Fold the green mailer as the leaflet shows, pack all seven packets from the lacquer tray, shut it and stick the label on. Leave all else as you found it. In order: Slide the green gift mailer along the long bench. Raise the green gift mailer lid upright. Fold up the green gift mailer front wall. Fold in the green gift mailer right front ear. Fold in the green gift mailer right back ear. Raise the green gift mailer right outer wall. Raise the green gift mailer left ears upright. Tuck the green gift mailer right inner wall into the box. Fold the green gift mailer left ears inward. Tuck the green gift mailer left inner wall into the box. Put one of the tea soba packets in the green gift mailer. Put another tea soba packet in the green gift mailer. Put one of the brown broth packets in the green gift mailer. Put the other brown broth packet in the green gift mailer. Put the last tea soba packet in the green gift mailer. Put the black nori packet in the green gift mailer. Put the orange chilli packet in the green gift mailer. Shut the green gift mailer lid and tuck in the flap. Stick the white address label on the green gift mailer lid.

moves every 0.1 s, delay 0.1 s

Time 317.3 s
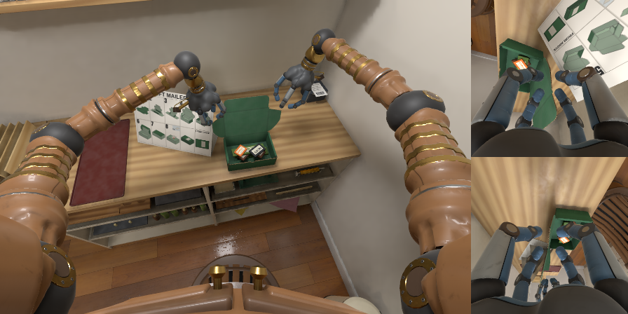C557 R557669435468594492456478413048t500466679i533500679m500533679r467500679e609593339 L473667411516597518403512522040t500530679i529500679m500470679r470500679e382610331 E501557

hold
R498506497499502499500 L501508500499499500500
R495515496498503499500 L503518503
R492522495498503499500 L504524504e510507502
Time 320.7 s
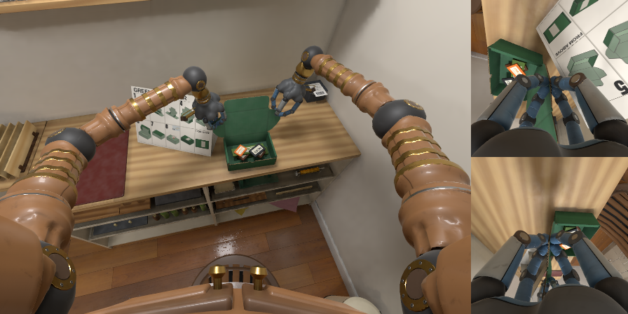C557 R552684433469595491452476416005t500488677i513501677m501513677r488500677e603600339 L476682414516597517403512521006t500513677i513499678m500488677r487501678e387616331 E501557

R501496486499522496500 L504499491498486499500i490502494
R500495483499528496500i488498494m499490494r511501494e523502487 L506499490498483499500t500493496i489501493m500509495r511498493
R499496482499532496500 L508499489498479497500i488501493m499510494r512499493
R498496482498533496500 L510499489497473495500
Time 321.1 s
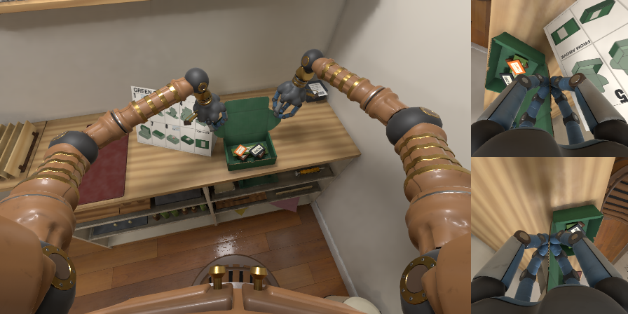C557 R552683428473596501424479439005t500488677i513500677m501512677r488500677e617602331 L477682411514597518401515498006t500513677i512500677m500488677r487501677e389620329 E501557

R495496482497535498500e510513487 L512500489497468494500t500493496e513516496
R491497483496537501500e501532483 L514500489497465494500e515517496
R490497483496538502500e496538483 L515501488499465493500e515522492
R489498483496539503500e496529486 L515504487505467493500
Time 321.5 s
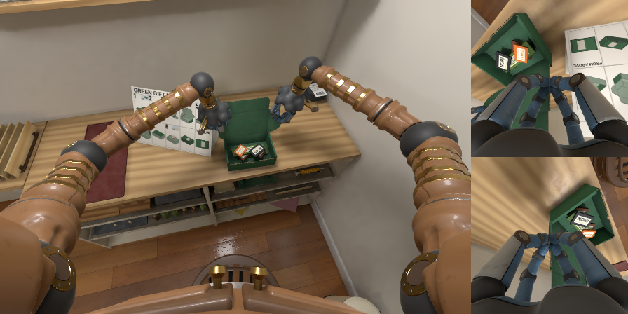C557 R550682421478597510403479488005t500488677i513500678m501512677r488500677e620613323 L483682407513597521416522451005t500513677i512500677m500488677r488501677e394629326 E501557

R487498483498538505500m497490494e499523486 L515506486510468493500
R487502480502536507500e503530476 L514509484514471493500
R488504479506534509500e505539465 L512512482517477494500
R490506478510530511500i488500493m495489494r509501495e504544456 L509516480520488496500
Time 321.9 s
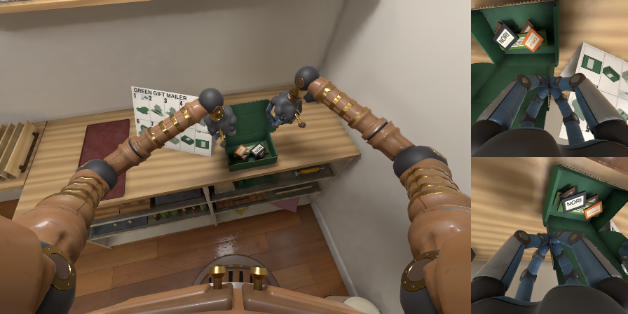C557 R545683414478595522414471541005t500487677i513500678m502513677r489500677e623626312 L489684402510591541449540424005t500512676i512499677m501487677r488500677e397644314 E501557

R493508479514523511500e506540451 L506519478523497499500i488503493m499512493r511499494
R497511480517512510500e508536445 L504522478523501501500
R501514480519504508500e512528442 L504523479523502502500
R503516480520500507500t501509496i487500492m493490494r507501496e516518444 L503525482523503503500
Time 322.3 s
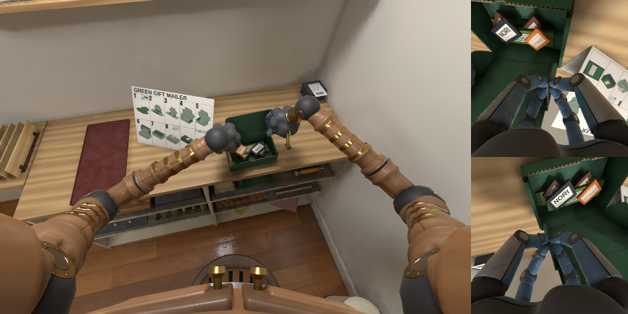C557 R543687407474583549434447553006t500487677i513500678m503512677r489500677e626642288 L491689395508572569454564438005t500511676i512498677m501487677r488500677e394655295 E501557

R504517481520498506500e517511446 L503527485522503504500t500496498i488504493m498512493r511498494
R504520482522498506500e513510447 L502528487521503505500
R504524483524498505500e504513447 L501526488519502506500
R503524483522498503500e491520447 L500518491512502504500
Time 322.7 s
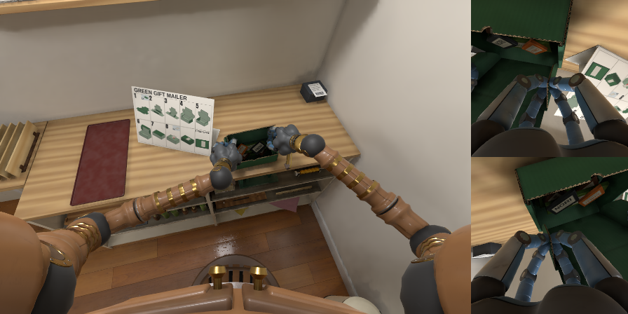C557 R544694401468564570438430535006t500487678i513500678m503513677r489500677e631647270 L492697390508549587450577461005t500511676i512498677m501487677r488500677e392659286 E501557

R502521485519497502500t501508495m493489493e479524451
R500513491512498502500e482517469 Lm497513493r509498495
R499505496505499501500e493506490
Re500500501
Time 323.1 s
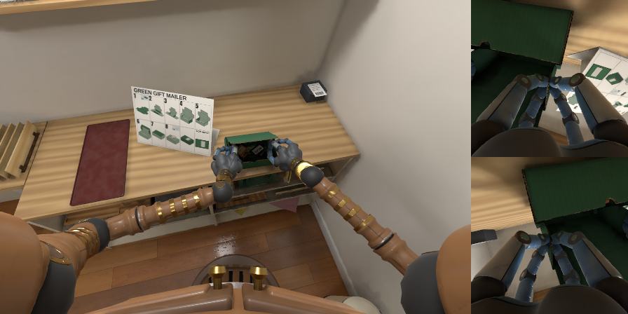C557 R545702396463540584440421512005t500488677i512502677m501514677r488499677e624656250 L492701388508540591446579470006t500512677i512499677m502487677r489500677e392660283 E501557

Rt501507496i488496493m495487493r509503495
Li489503494m496511493r507498496
L499501500t500498499i496501497m498505497r503499498
Rt501508495r509504495 L499501500501501500500t500501500i501500500m500499500r499500500
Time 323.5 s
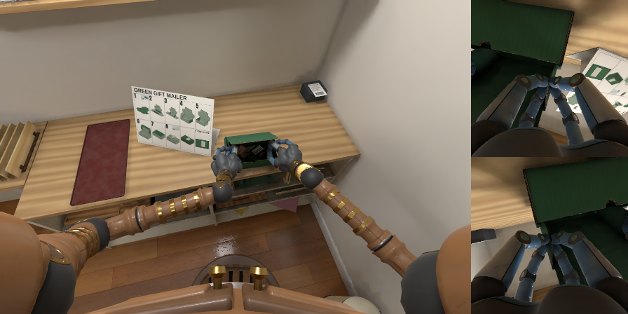C557 R545702396463540584440421512005t500488677i512501677m501513678r488499677e624656250 L492701388508540591446579470006t500512677i512499677m502487677r489500677e392660283 E501557

Rt501508495r509505495 L500501500500502500500m500499500r499500500
Lt500502500i501501500m500499500r498500500
Rt501508496i488495493m494488492 L499498493500501500500t500503501i502501500m500498500r498500500
L497495483t500506501i505501500m499496500r495500500
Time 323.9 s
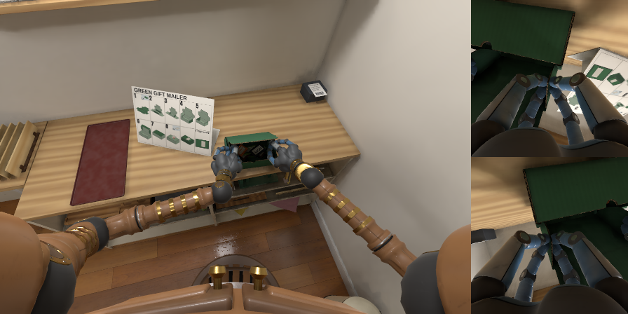C557 R545702396463540584440421512005t500488677i512501677m501513678r488499677e624656250 L492701388509540591446579470009t500513676i514499678m502485678r487500677e391659284 E501557

L496490475t500514501i513501500m498488500r488500501
L495486473t500521501i517501501m498484501r482500502
Rt501507496m494487492r508504496 L490483477497505505500t500521501i519500501m498479501r480500502
Rt501507496 L482481484494511510500t500517501i519500501m499480501r480500501
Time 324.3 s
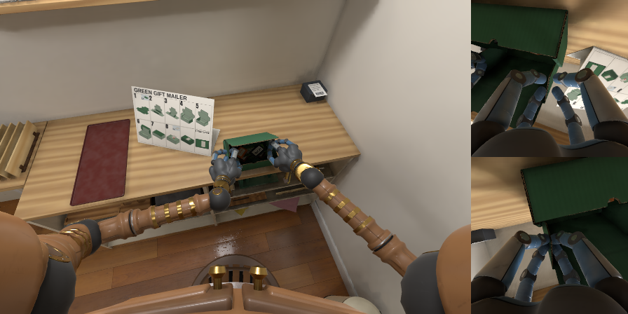C557 R545702396463540584440421511005t500489677i512501677m501514677r488500677e624655250 L491697378510541591445578471041t500532678i528500678m501472678r473500678e383656282 E501557

Rt501507496 L475478490490518515500t500515501i519500501m500481501r480500501e455464510
Rt501507496i489494493r508505496 L471475492487522519500t500514500i518500500m500483500r481500500e455464501
Rt501507496 L474472495487524520500t500510500e463466504
Rt501507496 L482471498487524520500i507500500m500493500e474468515
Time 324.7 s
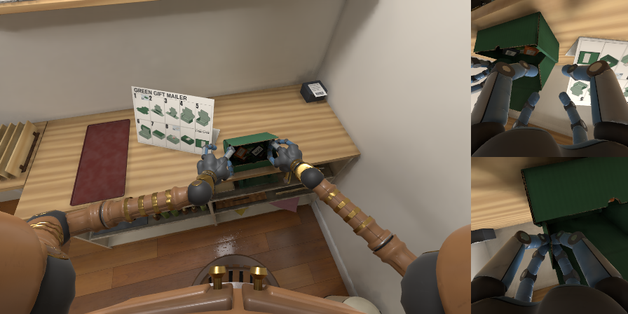C557 R545702396463540584439421511005t500489677i512501677m501514677r488500678e625655250 L481688373522558579421558479083t500552679i550500679m500449679r450500679e366641285 E501557

Rt501507496r508505495 L493471503487523519500e485462538
Rt501507496 L503469509487522519500e494449563
Rt501507496 L510468515487522519500e504437577
Rt501507495 L514467519487523519500
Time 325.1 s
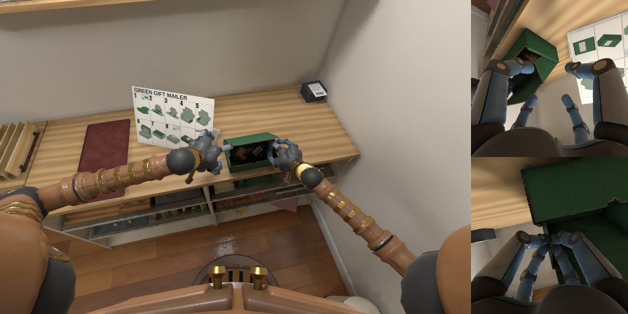C557 R545702396463540584439421511005t500489677i512501677m501514677r488500677e625655250 L479676375525578557405531501090t500555679i555500679m500445679r445500679e363620308 E501557

Rt501507496 L518469521487523519500
Rt501507496r508506496 L523474523488523519500
L531481525489521517500e551458557
Rt501507496 L541489526490518515500e564495544
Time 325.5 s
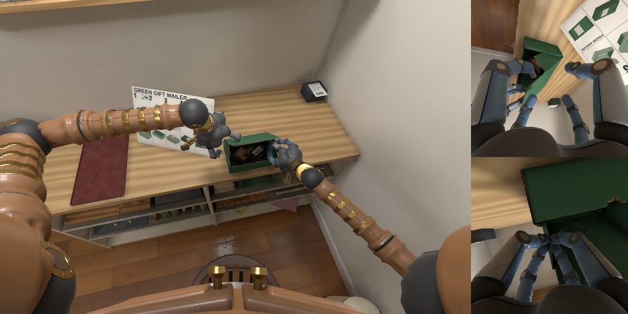C557 R545702396463540584439421512005t500488677i512501677m501514677r488500677e625655249 L487666384516592535405506530090t500555679i555500679m500445679r445500679e378595336 E501557

Rt501507496i489493493m493486491 L546496526490516514500e572516535
Rt501507496 L548500524491515513500e574506532
Rt501507496 L548499523493515512500e575487531
Rt501507496 L539498518495511509500e562482523
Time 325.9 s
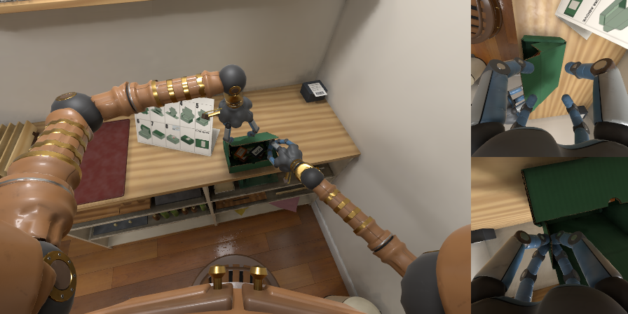C557 R545701396463540584439421512005t500488677i512501677m501514677r488500678e624655249 L504664393505598519414495550090t500555679i555500679m500445679r445500679e402597347 E501557

Rt501507496 L520498508498505504500
Rt501507496
Rt501507496
Rt501507496
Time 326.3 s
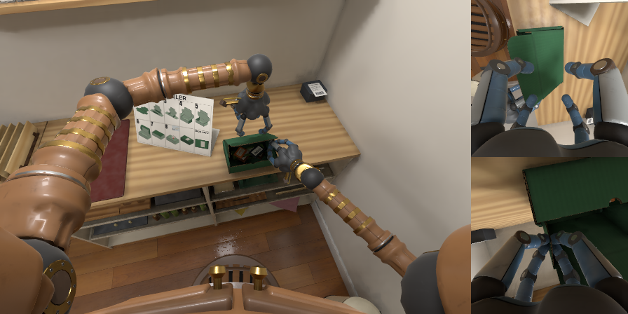C557 R544702396463540584439421511006t500488677i512501677m501514677r488500678e624655249 L514664397498599513420490559090t500555679i555500679m500445679r445500679e417593353 E501557

Rt501507496i489493494
Rt501507496r508506495 L500500499
Rt501507496 L500501499
Rt501507496
